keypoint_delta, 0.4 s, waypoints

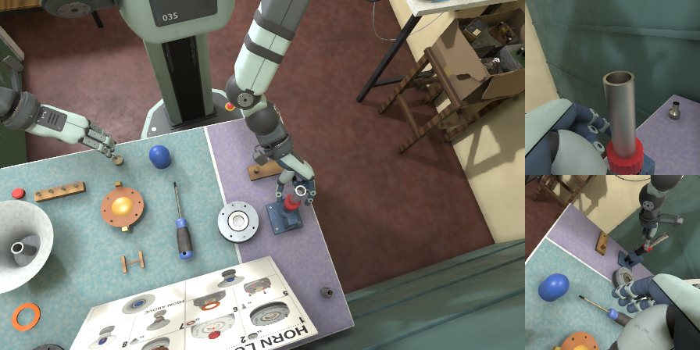R -295 608 286, 0 100 0, 99 0 -10, 81, tips 13 -10 103, 18 89 104, 3 89 105, -11 90 102. L 141 679 196, -7 74 -67, -100 -1 9, 33, tips 13 -8 105, 12 -71 106, 5 -36 62, -8 -34 55. Base. Camera 807, 10 93 35, 99 -10 0

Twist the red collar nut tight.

R500500500 L467501498559500485564500528t500501500i500499500m500500500r500500500 B500500500
